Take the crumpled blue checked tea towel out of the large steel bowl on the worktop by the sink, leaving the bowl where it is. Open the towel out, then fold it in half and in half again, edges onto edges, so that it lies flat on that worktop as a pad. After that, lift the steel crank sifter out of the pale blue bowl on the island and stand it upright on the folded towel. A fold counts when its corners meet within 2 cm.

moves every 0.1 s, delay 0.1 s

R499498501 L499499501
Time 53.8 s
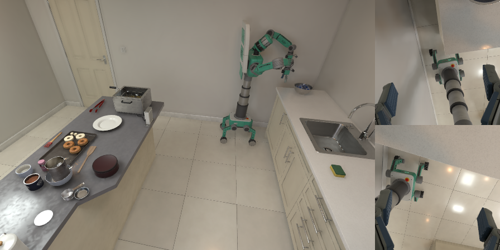C536 R790723791500600500488500401116e731654732 L832706878500600500488500401116e778624939

R499496501 L499496502
R499490501e501493500 L499490502e502494498
R499482502e501484500 L499482501e502485498
R499475502e501478500 L499475501e502479498
R499471502e500477500 L498471502e501478498
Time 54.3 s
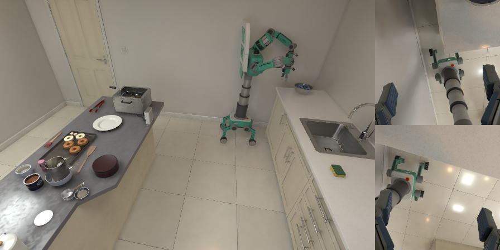C536 R790717791500600500488500401116e730648733 L832700878500600500488500401116e778618939

R499472501e500478500 L499472502e501479498
R499476501e501479500 L499477501e502480497
R499478501e501479500 L499479501e503481497
R499477501e501479500 L499478501e502480498
R499477502e501479500 L499477502e502480498
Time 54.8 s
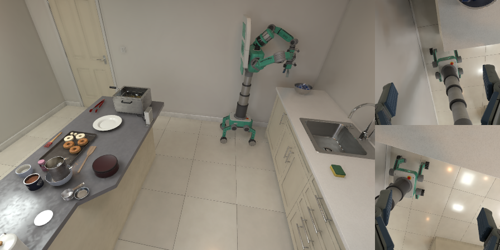C536 R790704791500600500488500401116e730636733 L832687878500600500488500401116e778606939

R498479502e502480499 L498479502e502481498
R498484502e503483499 L498484502e504483497
R499492501e502491499 Le504491497
Re501498499
hold
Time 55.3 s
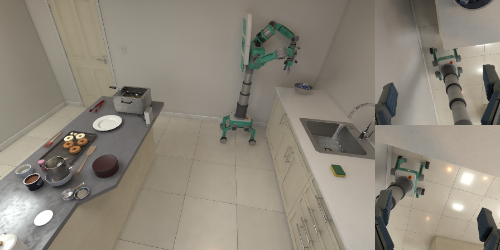C536 R790699791500600500488500401116e731629732 L832681878500600500488500401116e778599939

hold
hold
hold
B501496500
B502488499
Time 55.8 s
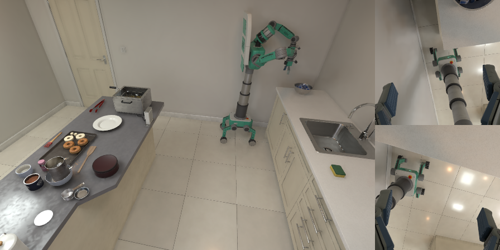C536 R790698791500600500488500401116e731629732 L832681878500600500488500401116e778599939

B503478498
B504469497
B506460497
B507453496
B508447495
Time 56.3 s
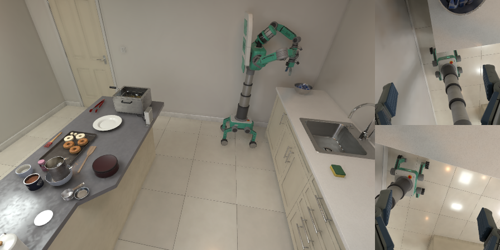C536 R789698773500600500487500401116e728630713 L832681860500600500486500401116e779599919

B508442495
B509437495
B510434494
B510431494
B510429494
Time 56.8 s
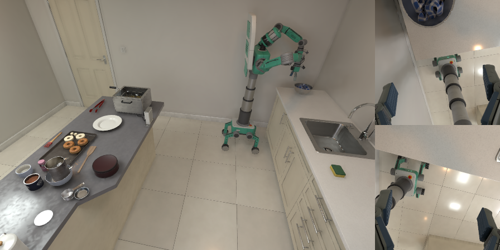C536 R788698737500600500485500401116e726629680 L832681823500600500484500401116e781599885

B510428494
B511429494
B510432494
B510435494
B509440494
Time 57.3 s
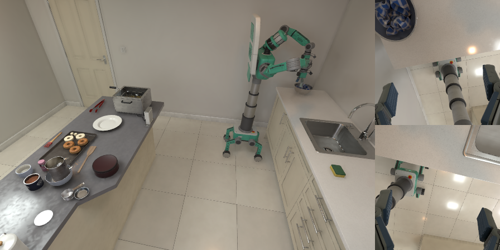C536 R785699697500600501482501402116e722629643 L831681782500600501482501402116e781599847

B508445495
B507452496
B506458497
B505466497
B504475498
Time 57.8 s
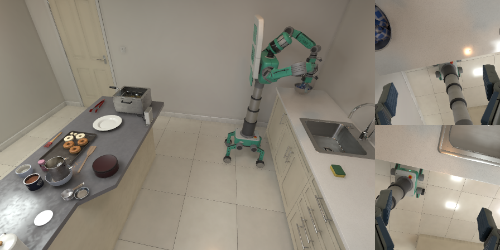C536 R783699672500600500481500402116e720628619 L830681756500600501481500402116e781599822

B502484498
hold
hold
hold
hold
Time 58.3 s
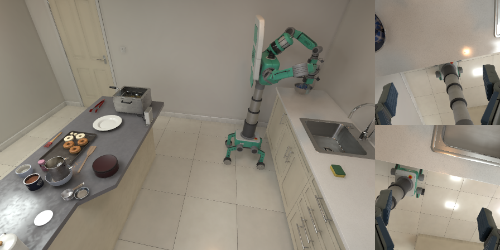C536 R782698669500600500481500402116e720627615 L830681753500600500481500402116e781599819

hold
hold
hold
hold
hold
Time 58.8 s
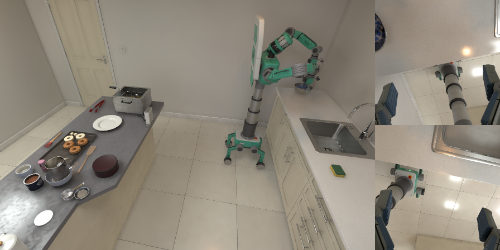C536 R782698668500600500481500402116e719629614 L830681752500600500481500402116e781599817

hold
hold
R501499504500498498496 L502502508500503500491
R502501505501496496491 L505506515499506499482
R505503507503493492500 L509513526499510499500
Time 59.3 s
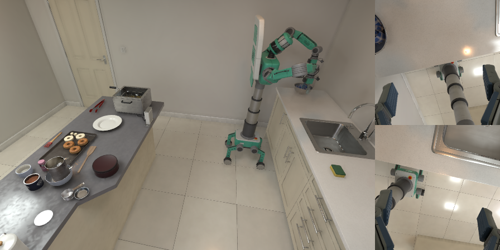C536 R783699669503600501483501401116e719629614 L831682755500600500476500403116e782599819

R507504509504490489487 L513518535499513499474
R509505511504489487500 L516521540499516499500
R509506512504488487491 L517522542499517499492
R510506512504488486500 L517523543499517499500e518513533
R510506511504488486496 L517523543499517498491e518515534
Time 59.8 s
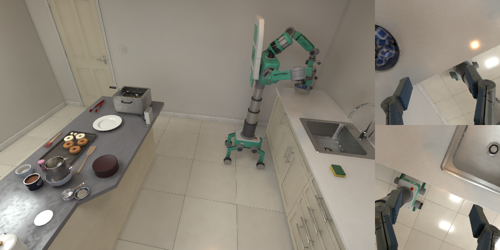C536 R788703674523597511505510401099e715636610 L839694774501600498450499413082e789603836

R509506511505488486500 L517522543499517498500
R509506511505487486495 L517522542499517498491
R508506510505487486500 L517523542499517498500
R509506510504488487496 L517523542499518499491
R509506511504488487500 L517522542499518499500
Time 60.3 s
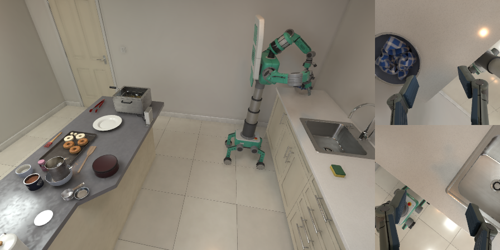C536 R793707679542587526530514406085e711647605 L849707796503600495425499434055e796612854

R509505512505488486496 L517522542499517498496e510525532
R509505511505488486500 L517523541499517498500
R509506511505488486496 L516524538499517498500
R509506511504488486500 L515527529500517499500
R509506511504488486495 L514529521500517499500
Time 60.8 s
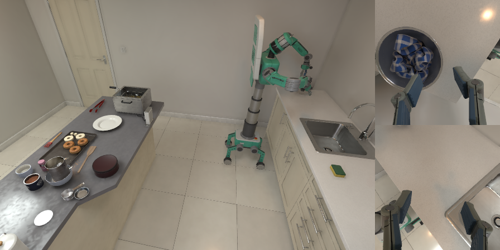C536 R798710684554572544554511416077e709656603 L858720816503600492408499460051e800625869

R509505510505488486500 L512530512500517499500
R508506510505488487500 L510528506500515499500
R507506510505488487500 L507522502500511500500
R507505510504489488500 L504514501500508500500
R505503508503492491500 L502506502
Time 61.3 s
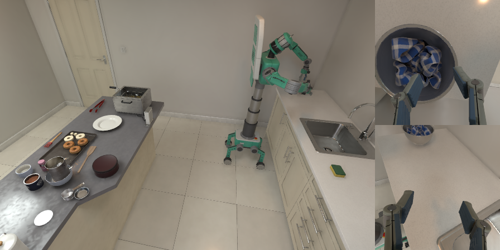C536 R804714689557555561572503431072e712659603 L863734819501600491401499484051e806635869

R503501505502495494500 L500500501500501499500
R500499503501497497500 L498498501
hold
hold
R499499502
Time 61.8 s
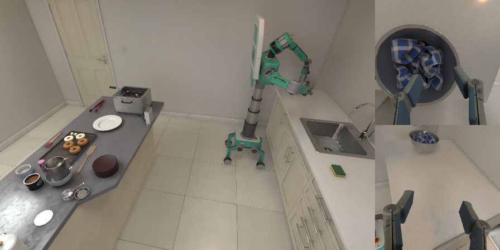C536 R805715690557550565576500435072e713660603 L863734819501600491401500485051e806635869

hold
L499499501
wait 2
R498498502
R497497502 L498498501
hold
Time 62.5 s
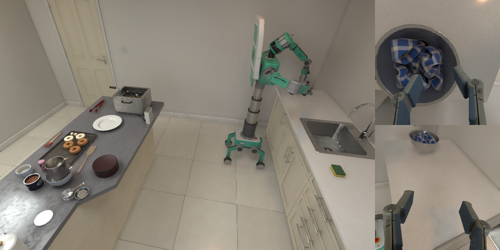C536 R804715691557550565576500435072e713660603 L863734819501600491401500484051e806635869

hold
hold
L499498501
L499499501e502505501
L499503501
L500509500
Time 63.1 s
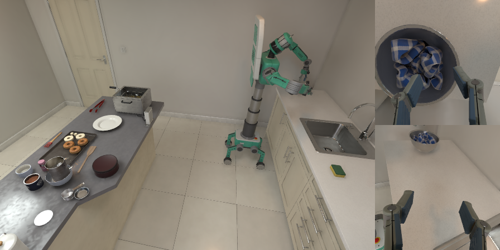C536 R804715691557550565576500435072e713660603 L863734819501600491401500484051e806636870

L501514499
L502518499
L503521498
L503522498
L502521498
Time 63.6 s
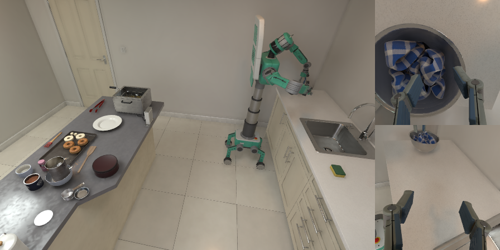C536 R804715691557550565576500435072e713660603 L865745818501600491401500484051e810641866

L502518499
L501513500
L500507501
L499502501
hold
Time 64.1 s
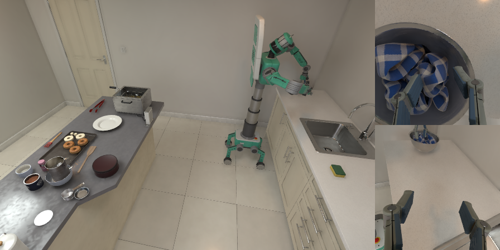C536 R804715691557550565576500435072e713660603 L866751817501600491401500484051e812645864

hold
L499498501500500500460
L499498501500500500460
L499499501500500500460
L499499501
L499499501500500500460
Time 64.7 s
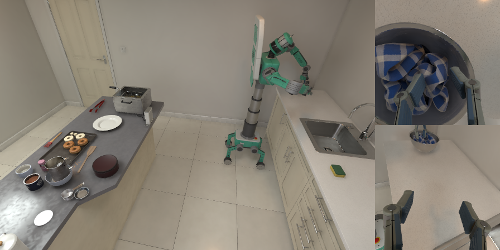C536 R804715691557550565576500435072e713660603 L866751817501600492401500484018e812645864

L499498501500500500491
L499498501500500500495
L499499501499500500495
L499499501499500500495
hold
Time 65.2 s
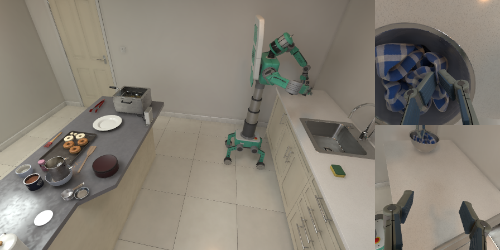C536 R804715691557550565576500435072e713660603 L866751817501600491401499484004e812645865

hold
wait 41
L499492500
L499484500
L498471501e494489505
L498462501e491485507
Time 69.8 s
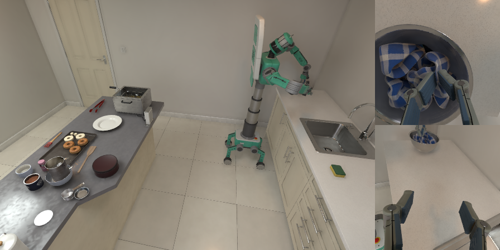C536 R804715691556550565576500435072e713660603 L866745817501600491401500484004e811642866

L499455501e490482506
L499454500e490481504
Re503501500 L499453501e489482504
L498453501e489483503
L498453500e490484502
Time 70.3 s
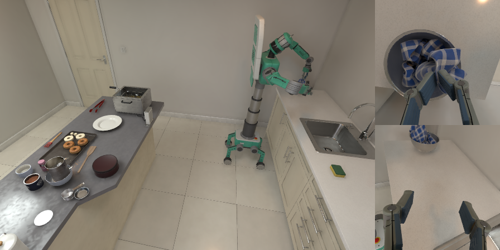C536 R804715691556550565576500435072e713660602 L866722817501600491401500484004e804632870

R499497502500500499500 L499452499e490484501
L498452496498498499500e489485502
L496450492495495498500
R498499501 L493448488492493497500
L492447486491492496500
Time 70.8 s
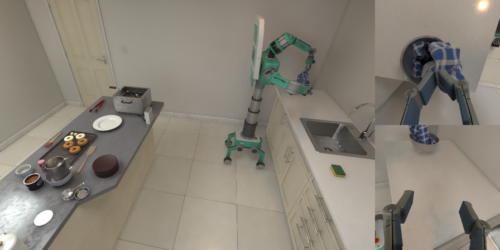C536 R804715691557550565576500435072e713660602 L864696813505599484402501478004e796622873

L493447484490491496500
L493447483489491496500e486488506
L493447484489491496500e486490506
L493447484489491496500
L492446484489491496500
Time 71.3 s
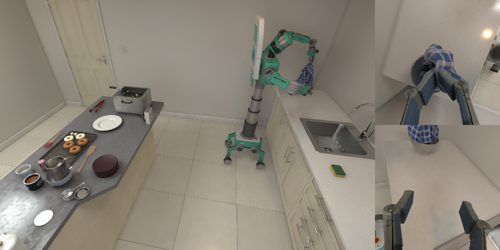C536 R804715691557550565576500435072e712661602 L861669804516593468408503462004e786614876

L492446483490492496500
L493446484490492496500
L493447483489491496500
L492448481489491495500e488488495
L491450478490491495500e489487492
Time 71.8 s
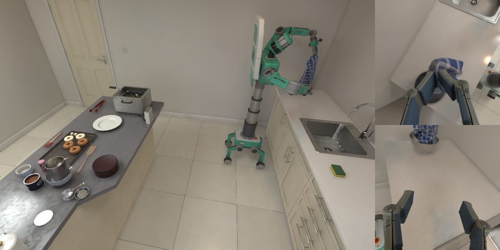C536 R804715691557550565576500435072e712660602 L858642795530584455415502447004e778607875

L491453473491491494500
L490457468491492493500
L490459464491492492500
L489459463491492492500
L489459463492491492500
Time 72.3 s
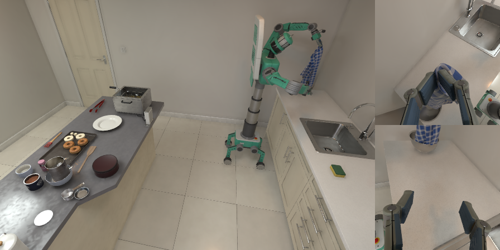C536 R804715691557550565576500435072e713660602 L853619777547572449424502434004e770597865

L489459464492491492500
L489459464492492492500
L489459464491492492500e485487468
L490461466492492492500
L491464469492492493500
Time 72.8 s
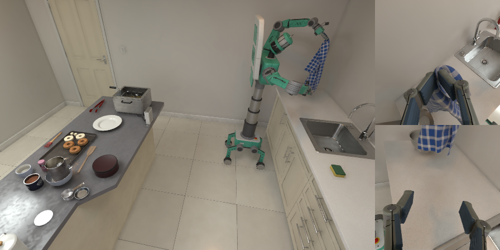C536 R804715690557550565576500435072e713660602 L849599757564557448436502423004e760588848

L493472477494494494500
L494481486496496496500
L497490496
L499496502499500499500
hold
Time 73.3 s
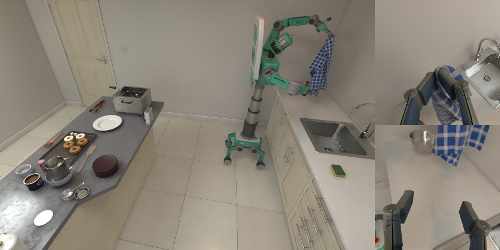C536 R804715690557550565576500435072e713660603 L847590749570550449441501419004e756586840

hold
L498498502
hold
L497498501
hold
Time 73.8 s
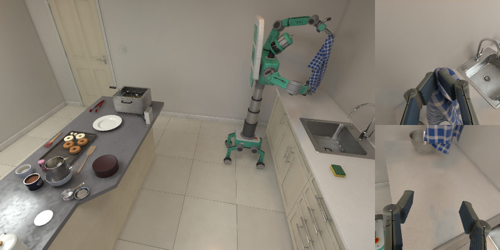C536 R804715690557550565576500435072e713660603 L847590749570550449441501419004e756586840

L498498502
hold
hold
hold
hold
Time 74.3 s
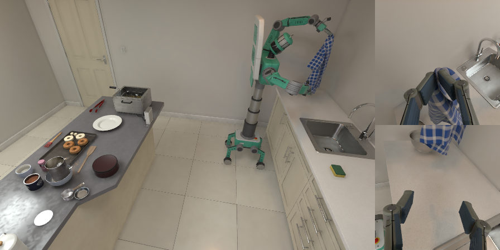C536 R804715690557550565576500435072e713660603 L846590749570550449441501419004e755586840

hold
hold
hold
hold
hold
